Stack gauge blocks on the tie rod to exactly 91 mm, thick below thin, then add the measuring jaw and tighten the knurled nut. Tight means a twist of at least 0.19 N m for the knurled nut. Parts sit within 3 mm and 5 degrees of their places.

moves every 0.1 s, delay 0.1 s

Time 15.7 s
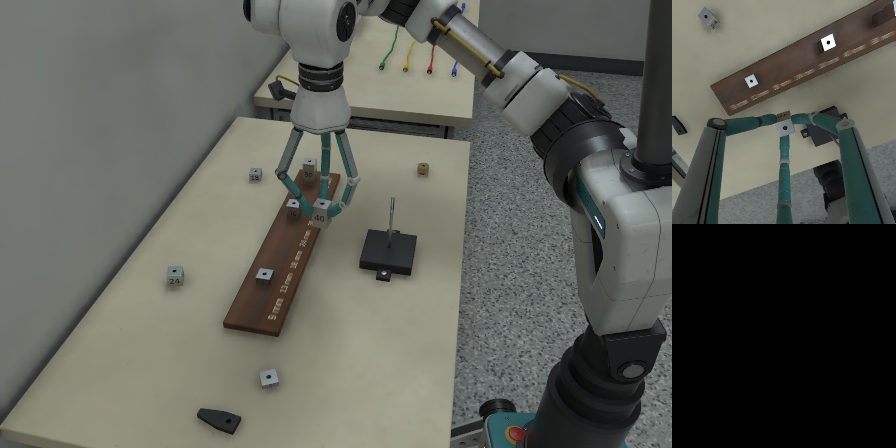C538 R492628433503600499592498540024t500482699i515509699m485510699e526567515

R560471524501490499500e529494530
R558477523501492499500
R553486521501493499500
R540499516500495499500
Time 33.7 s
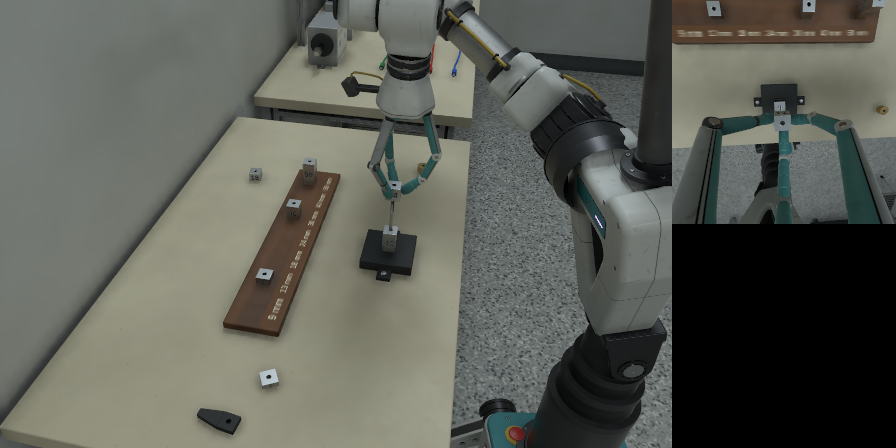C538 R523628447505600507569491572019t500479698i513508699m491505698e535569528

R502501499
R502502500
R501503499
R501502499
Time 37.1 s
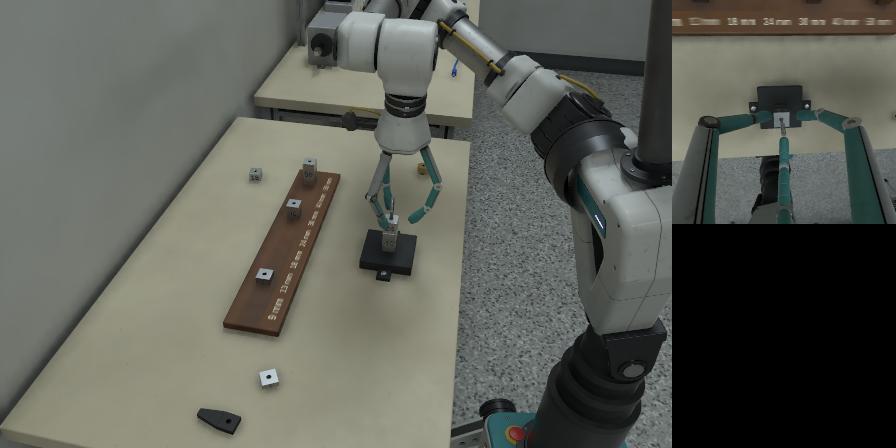C538 R523642447505600507569491572043t500472699i524514700m476514700e533575529

R485450513499501500500e515489507
R473465526
R462485537499502500500
R455503544
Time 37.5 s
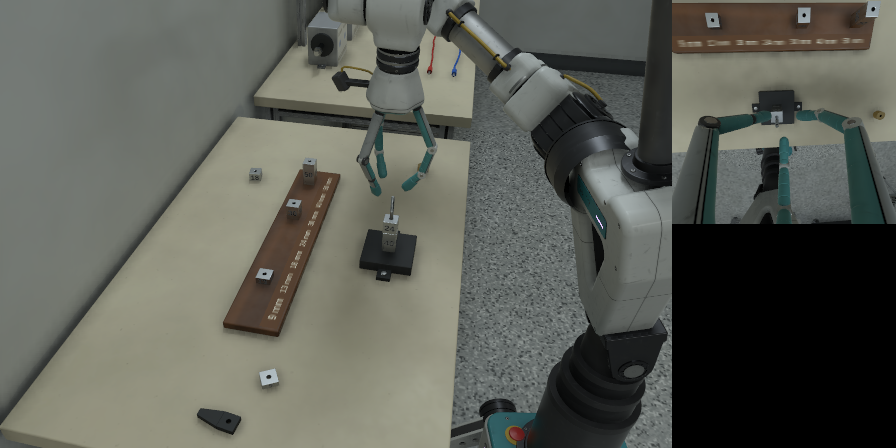C538 R518627451505600506569492572043t500472699i524514700m476514700e537570530

R452513547499502501500
R451517547
R450519547499501501500e512523520
R449519547500501501500
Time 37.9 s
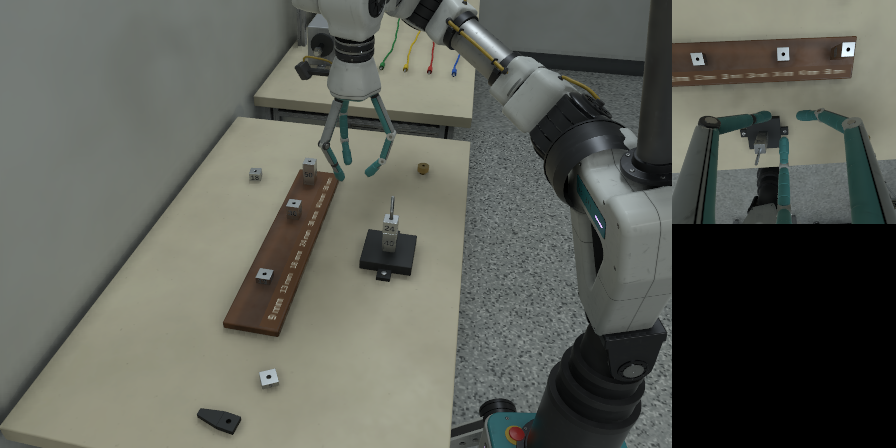C538 R503630465505600504570493571043t500472699i524514700m476514700e540578538

R449520547500502501500
R449519547
R450519547499502501500
R450519547
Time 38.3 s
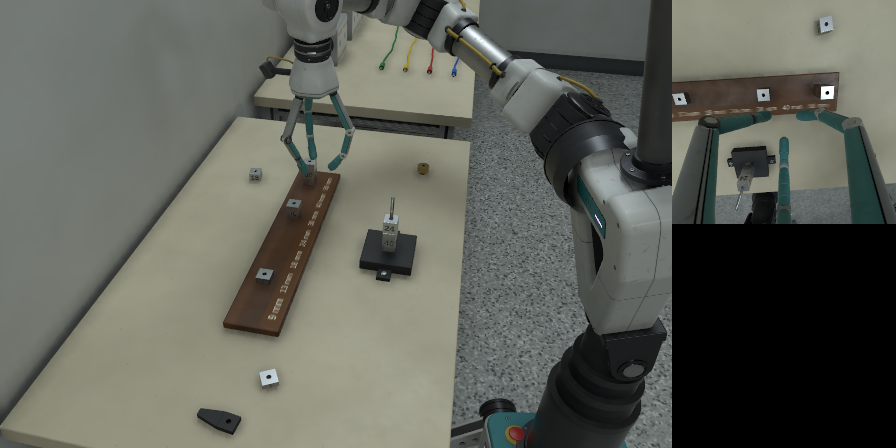C538 R487636480505600504571494570043t500472699i524514700m476514700e542584542

R451518548499501501500
R451518548e494510499
R451518547500501501500e493509497
R452519545500501502500e489507494
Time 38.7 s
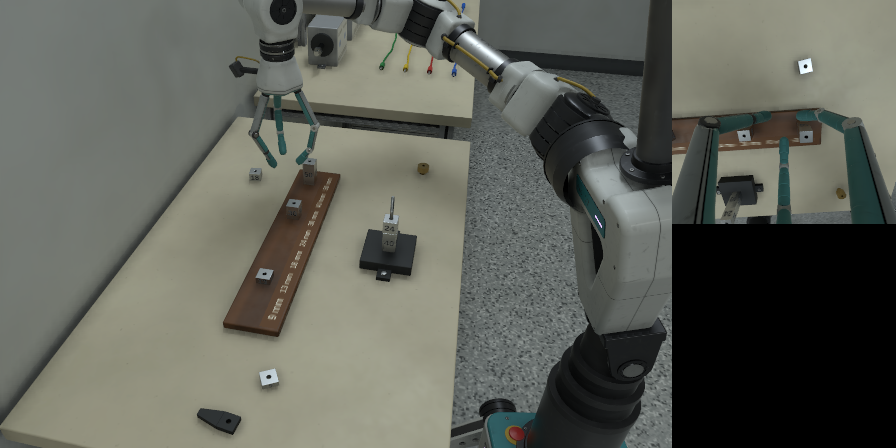C538 R471643495506600502572495569043t500472699i524514700m476514700e542588543

R455521541500501502500
R464522532500501501500
R476523521500501501500
R487519511
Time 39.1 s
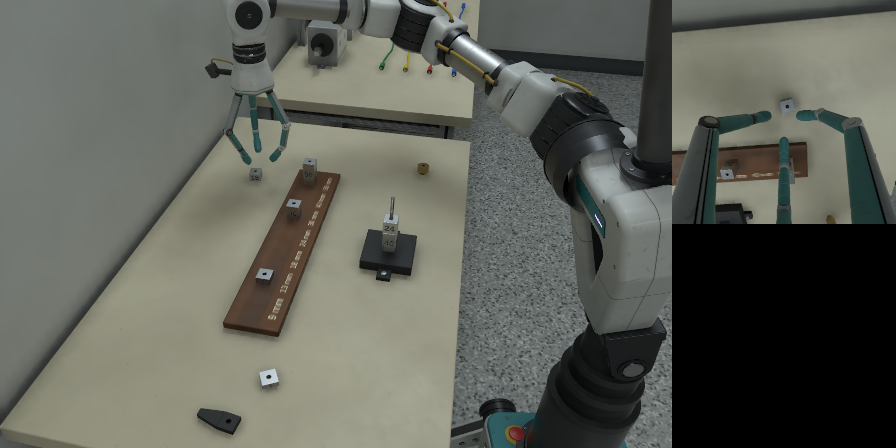C538 R458649507505600501573496568043t500472699i524514700m476514700e538590540

R495511505
hold
hold
hold
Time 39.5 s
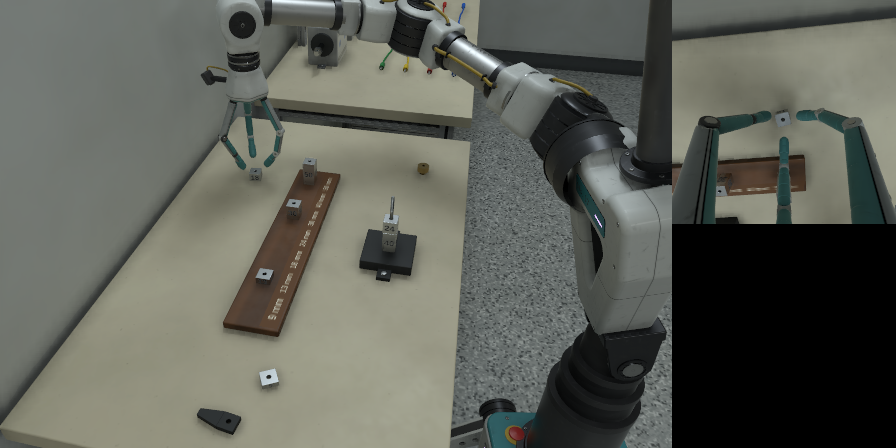C538 R455654509505600501573496568043t500472699i524514700m476514700e537592540

hold
R501507498
R501515498
R501521497500501500500
R501521497
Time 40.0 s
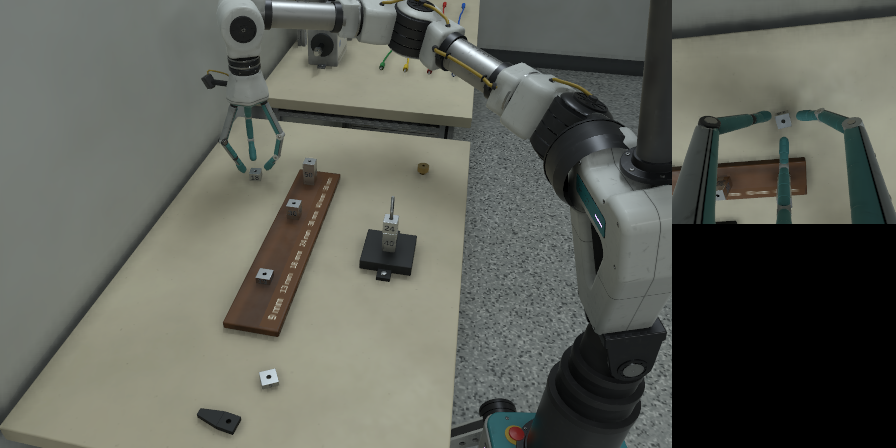C538 R455656509504600501573496568043t500472699i524514700m476514700e537593540

R501515497
hold
hold
hold
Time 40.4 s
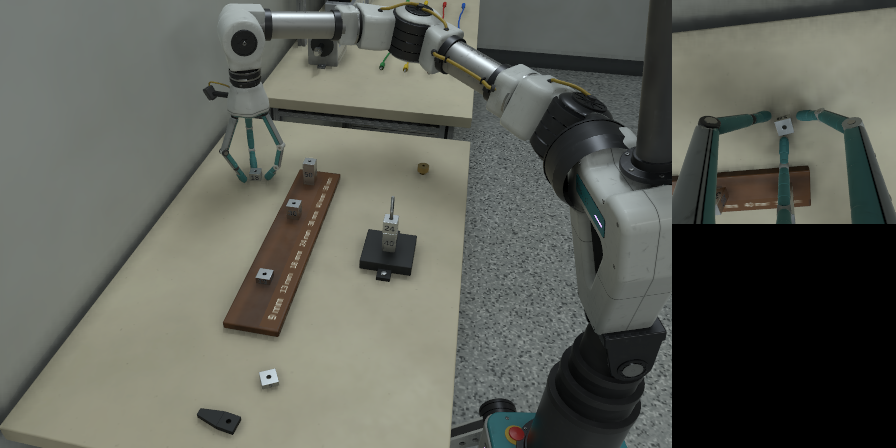C538 R455661509505600501574496567043t500472699i524514700m476514700e537595541

hold
R501498500t500502500i497498500m503498500
R502498500t500504500i495497500m504497500
Rt500504500i495497500m505497500
Rt500504500i495497500m505497500
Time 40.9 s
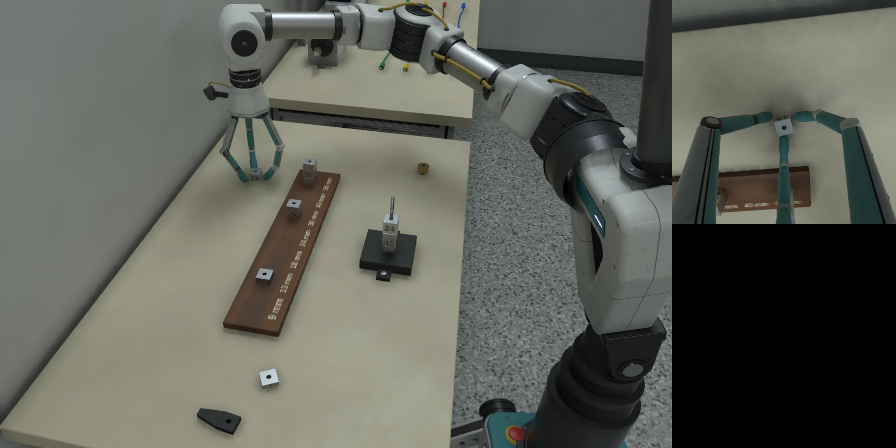C538 R455661509504600501574496567035t500475699i520512700m480512700e537595541

Rt500504500i495497500m505498500
Rt500504500i495497500m505497500
Rt500500501i495497500m505497500
Rt500502499i496498498m504498498
Rt500507497i491495496m508495496
Rt500512496i486492494m513492494
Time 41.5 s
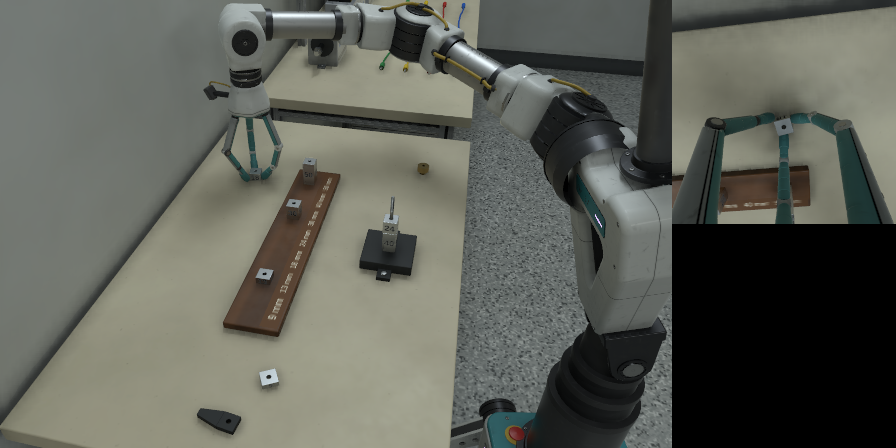C538 R455661509504600501574496567026t500478700i515508700m485509700e537595541

R501497499
R503488497m513492495
R507478493
R518470481500501501500
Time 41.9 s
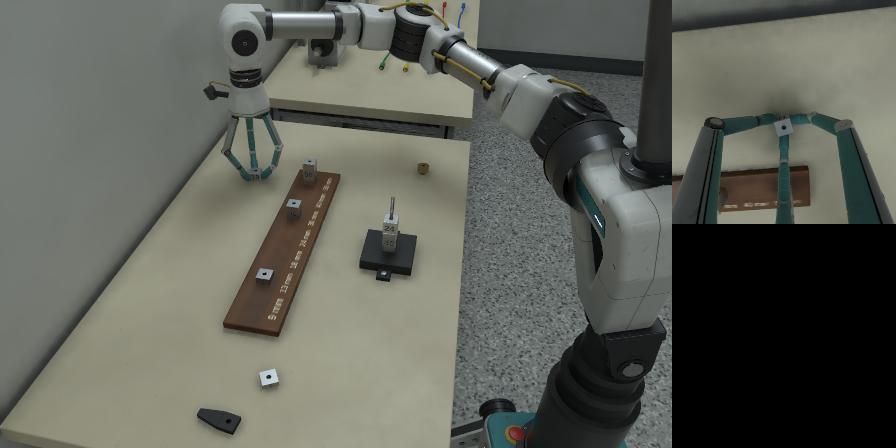C538 R455661509505600501574496567023t500479699i514508699m485509699e537595541

R530467470500502500500
R542468459501503500500e512488506
R549470454500503500500e512487506
R553472450500503500500
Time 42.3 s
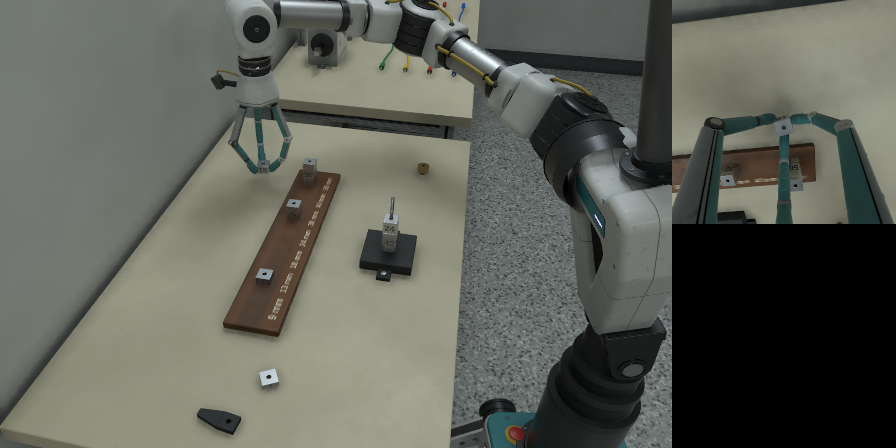C538 R462652502504600501575496566023t500479699i514508699m486509699e540592542

R555474450500503499500
R556475449500504499500m512491495
R557475450500504499500
R557474450500504499500
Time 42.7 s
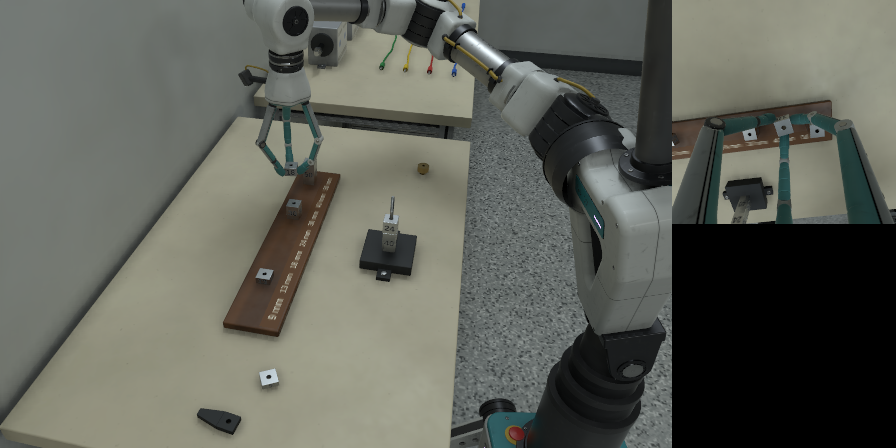C538 R478644487504600501577496563023t500479699i514508699m485509699e543588544

R556474450499504499500e500485494
R555474449499504499500e498482492
R554474448500504499500
R554474448500504499500
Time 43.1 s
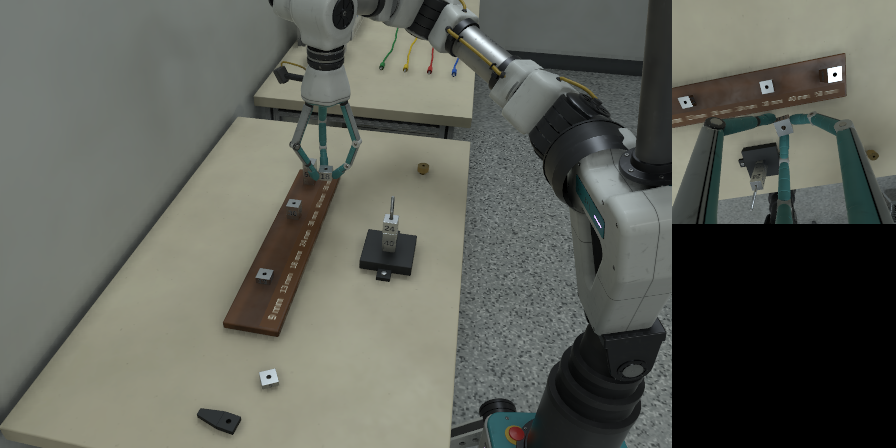C538 R495636471503600501580497560023t500479699i514508699m485509699e543583542

R552473449m512490495
R550475451500503499500i491496497m512489495
R545478455
R536489464499502499500e494482484
